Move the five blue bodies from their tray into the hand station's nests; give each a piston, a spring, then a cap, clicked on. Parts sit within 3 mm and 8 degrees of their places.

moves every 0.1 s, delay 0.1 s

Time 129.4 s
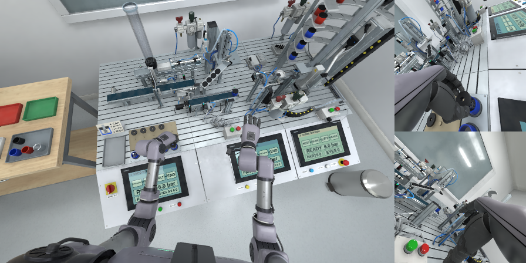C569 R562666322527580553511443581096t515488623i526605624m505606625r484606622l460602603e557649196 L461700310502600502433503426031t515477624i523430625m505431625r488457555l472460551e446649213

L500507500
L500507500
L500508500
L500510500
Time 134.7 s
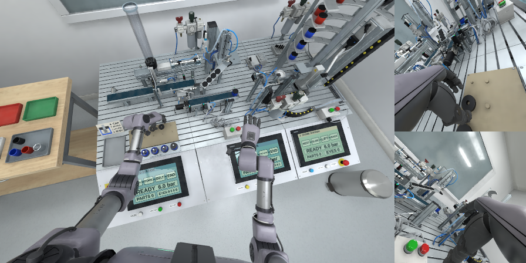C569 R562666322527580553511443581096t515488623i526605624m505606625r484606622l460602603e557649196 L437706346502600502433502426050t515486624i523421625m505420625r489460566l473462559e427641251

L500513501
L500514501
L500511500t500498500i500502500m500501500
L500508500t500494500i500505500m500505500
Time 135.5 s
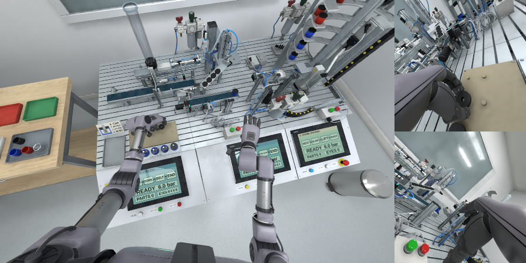C569 R562666322527580553511443581096t515488623i526605624m505606625r484606622l460602603e557649196 L437713346502600502433502426036t515479625i523428625m505427625r489460566l473462559e428640253

Lt500494499i500503500m500503500r500500499l500500499
Lt501488498i500505499m500505499r500500497l500500497
Lt501487497i499507499
L500499500m500505498r500500497l500500497
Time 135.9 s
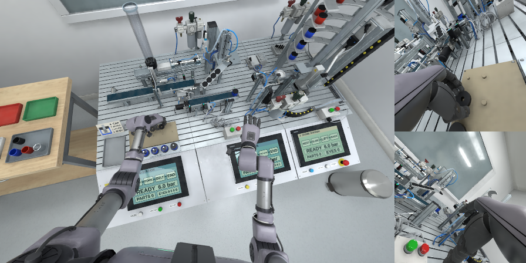C569 R562666322527580553511443581096t515488623i526605624m505606625r484606622l460602603e557649196 L437713346502600502433502426032t515476624i523429625m505429625r489460564l473462557e428640253

L500493500t501486497i499509498m500507498r500500497
L500485499t501487497r500500497l500500498
L501478493r500500497l500500498
L503473485
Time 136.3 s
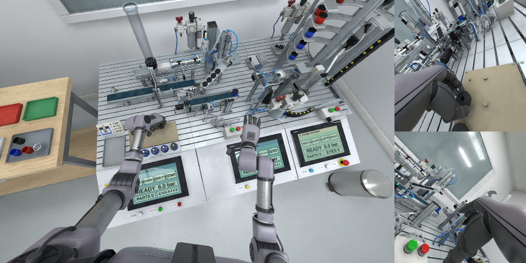C569 R562666322527580553511443581096t515488623i526605624m505606625r484606622l460602603e558649196 L437708346501600502433502426031t515476624i523429625m505430625r489460560l473462555e427642250

L507476471r500499497l500499498
L510482459
L511492452
L511497450r500499499l500499499
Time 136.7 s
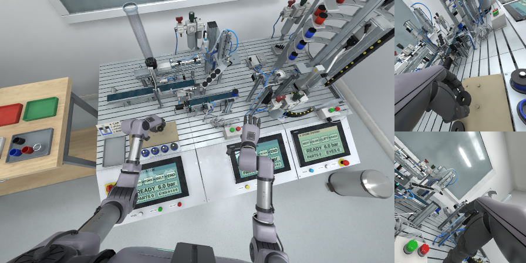C569 R562666322527580553511443581096t515488623i526605624m505606625r484606622l460602603e558649196 L440699332501600502433502426031t515476624i523430625m505430625r488459557l473461553e426647232

L510501454
L510502459
L508501469r500498499l500499499
L505501476
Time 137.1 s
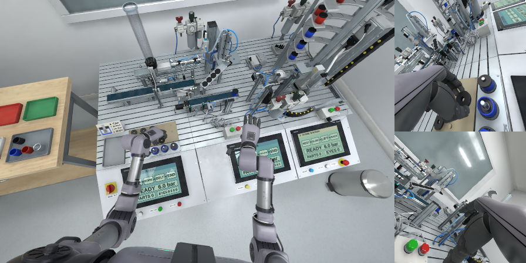C569 R562666322527580553511443581096t515488623i526605624m505606625r484606622l460602603e558649196 L444699313501600502433502426031t515476624i523430625m505430625r488458556l472461552e427649214

L503501486
L502502492
hold
L501501499
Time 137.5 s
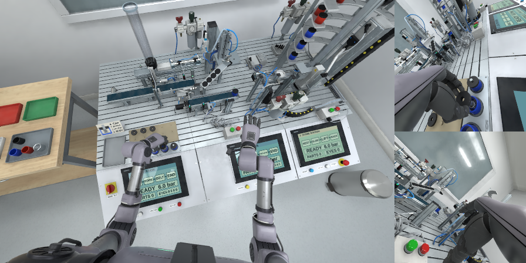C569 R562666322527580553511443581096t515488623i526605624m505606625r484606622l460602603e558649196 L445699307501600502433502426031t515476624i523430625m505430625r488457555l472460551e428649210

hold
L500500500
hold
hold
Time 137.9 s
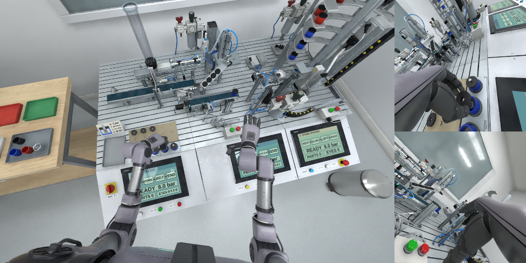C569 R562666322527580553511443581096t515488623i526605624m505606625r484606622l460602603e557649196 L445699307501600502433502426031t515476624i523430625m505430625r488457555l472460551e428649210

hold
L500502500
L500505500
L500506500
L500507500
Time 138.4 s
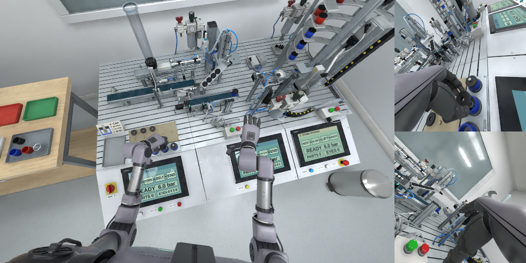C569 R562666322527580553511443581096t515488623i526605624m505606625r484606622l460602603e557649196 L445701307501600502433502426031t515476624i523430625m505430625r488457555l472460551e428649210

L500509500
L500510500
L500508500
L500507500
